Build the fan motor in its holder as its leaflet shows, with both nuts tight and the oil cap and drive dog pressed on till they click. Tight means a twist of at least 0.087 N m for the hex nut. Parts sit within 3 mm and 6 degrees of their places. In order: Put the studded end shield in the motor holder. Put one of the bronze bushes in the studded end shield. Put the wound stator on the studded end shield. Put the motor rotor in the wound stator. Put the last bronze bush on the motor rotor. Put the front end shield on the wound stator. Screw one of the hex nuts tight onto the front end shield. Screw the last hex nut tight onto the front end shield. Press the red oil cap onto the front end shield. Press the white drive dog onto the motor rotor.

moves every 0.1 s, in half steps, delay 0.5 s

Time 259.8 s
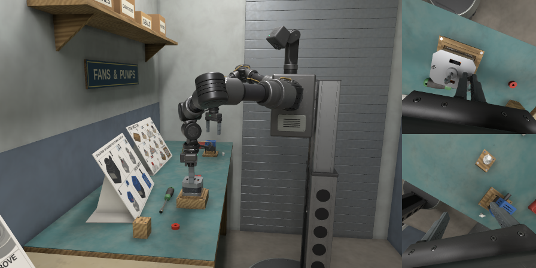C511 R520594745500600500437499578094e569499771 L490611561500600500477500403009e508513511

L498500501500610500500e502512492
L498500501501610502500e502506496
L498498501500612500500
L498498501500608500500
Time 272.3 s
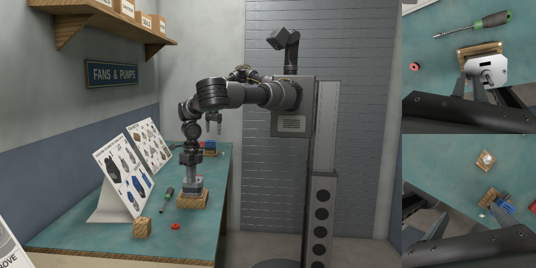C511 R520594745500600500437499578094e570500771 L489611561500600500556500583017e508517509

L500500500500612500500e498492504
L500500500498612501500e498494504
L499500498498610501500e498494504
L499500498500610500500e499494503
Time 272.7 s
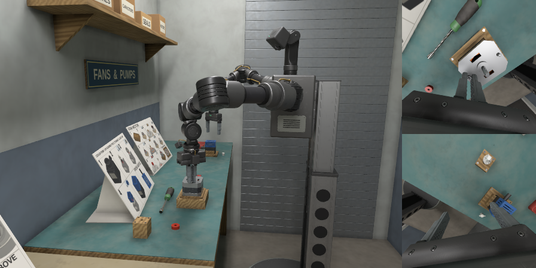C511 R520593745500600500437499578094e570499771 L489611561500600501598500519009e508516509

L499500498500610500500e499494503
L499500498500612500500e498492504
L497500499501612502500e499490503
L497500499501610502500
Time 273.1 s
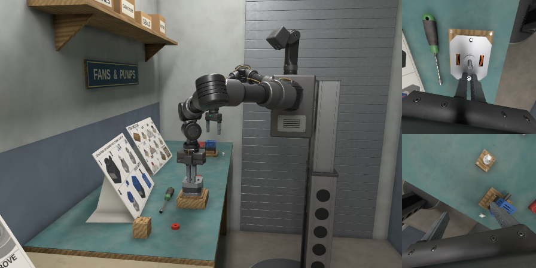C511 R520594745500600500437499578094e569499771 L490611561500600500582500443009e508515510

L497500499501610502500
L498500501500610500500
L498500501500610500500e497490507
L498500501501612502500e499488506
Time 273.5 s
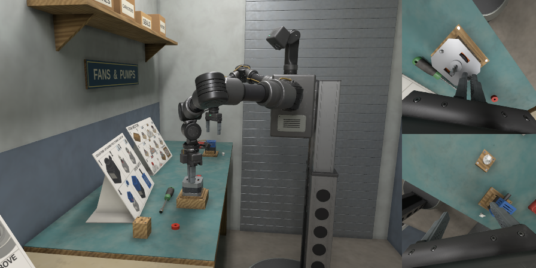C511 R520593745499600500437499578094e569499771 L490611561500600500526500403009e508513510

L498500501501612502500e500494500
L498500501501612502500e503510493
L498500501500612500500
L498498501500610500500
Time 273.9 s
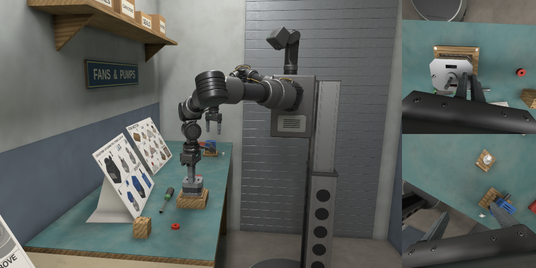C511 R520593744500600500437499578094e569500771 L490611561501600500449500414009e507512511

L498498501500610500500
L499498503500612500500
L499500503500612500500e498490504
L501500502500610500500e498488504
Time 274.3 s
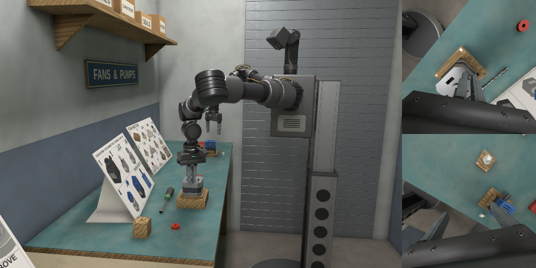C511 R520594744500600501437499578094e569500771 L490611561500600500401500486009e508512511

L501498502502602499500e499490503
L501498502502566499500e502494499
L501498502500528500500
hold
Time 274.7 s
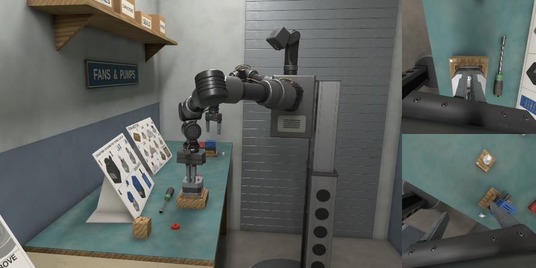C511 R520593744500600500437499578094e569499771 L489611561500600500415500553009e507511511

hold
hold
L501498502500496500514
L501498502500494500508
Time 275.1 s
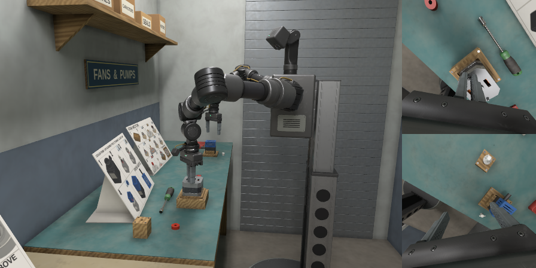C511 R520594745500600500437499578094e569499771 L489611561500600500451500587009e507510512

L501498502500494500500
L501498502500486500500
L500500500500450500500
L499502498500412500500
L501500497500394500500
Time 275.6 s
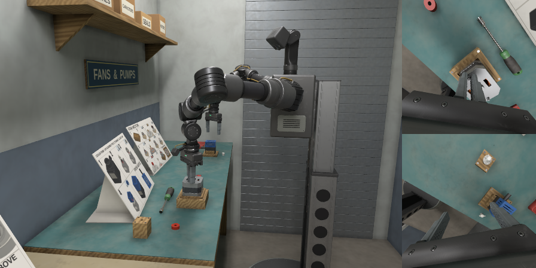C511 R520594745500600500437499578094e569499771 L489611561500600500449500586009e507510512

L499500498500390500500e501504497
L502500499500388500500e501502497
L500500500500388500500e501504497
L500500500500388500500e502508496
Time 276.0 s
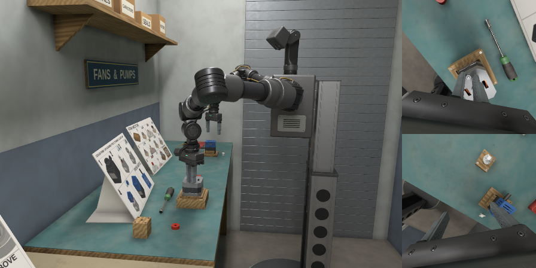C511 R520594745500600500437499578094e569499771 L489611561500600500424500565017e507511512

L500500500500390500500e502508496
L502500499500390500500e502508496
L500498500500390500500e501506497
L500500500500390500500e501506497
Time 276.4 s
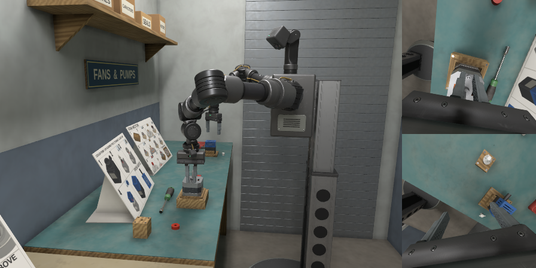C511 R520594745500600500437499578094e569499771 L489611561500600500401500490017e507512511

L501500502500390500500
L501500502500390500500
L500500500500390500500
L502500499500390500500e502506499
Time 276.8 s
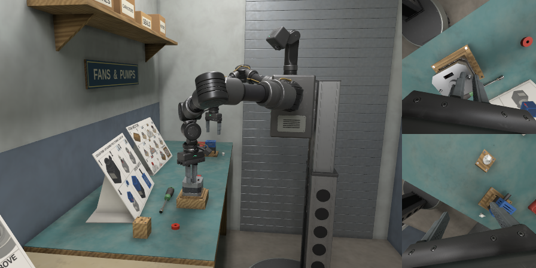C511 R520593745500600500437499578094e569499771 L489611561500600500438500422017e508514510

L502500499500390500500e500500500
L500500500500388500500
L498500501500388500500
L500502500500390500500
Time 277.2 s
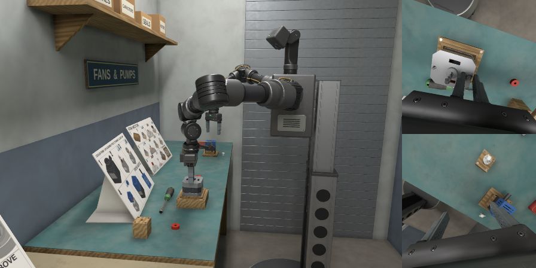C511 R520594745500600500437499578094e569499771 L489611561500600500512500401017e508516509

L500500500500390500500
L502500499500390500500e500500500
L500498500500388500500
L498500501500388500500
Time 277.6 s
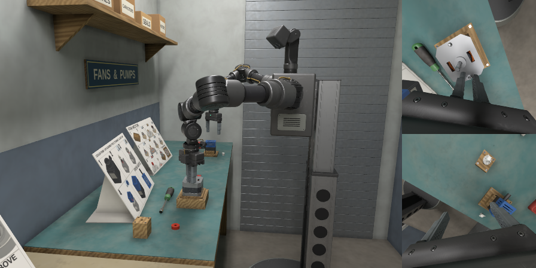C511 R520594745500600500437499578094e569499771 L489611561500600500585500447017e508517509

L500502500502390499500
Re502500499 L500500500502388499500e500494500
L502498499500396500500e498484504
L500498500500434500500e498488504
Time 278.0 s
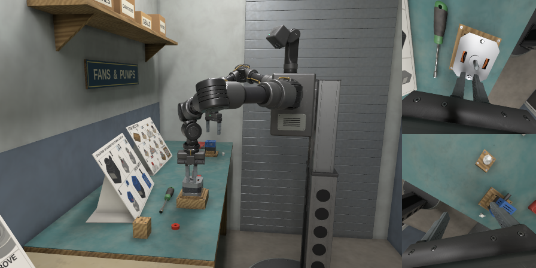C511 R520594745500600500437499578094e569499771 L489611561500600500597501524017e508518509

Re503506501 L500500500
hold
hold
L500498500500500500500
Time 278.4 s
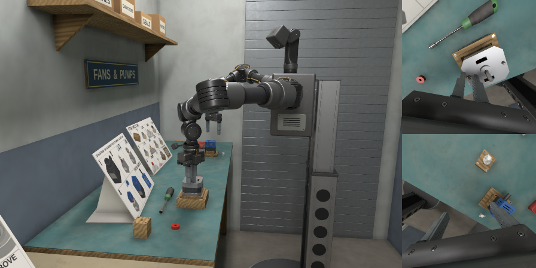C511 R520594744500600500437499578094e569499771 L489611561500600500560500580017e508518509

L500500500
hold
L501500502500502500483
hold
